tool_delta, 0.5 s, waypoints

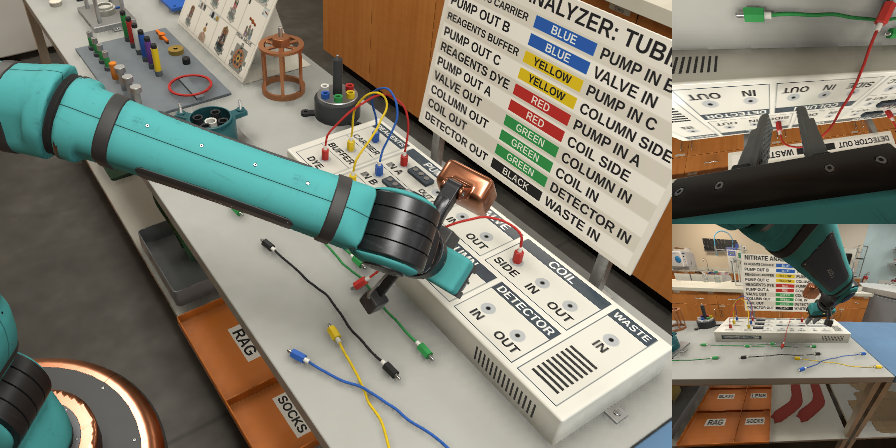R 160 646 645, 42 78 47, -74 -1 67, 31. Camera 769, 0 65 76, 100 0 0

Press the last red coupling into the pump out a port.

R544580481524532537497
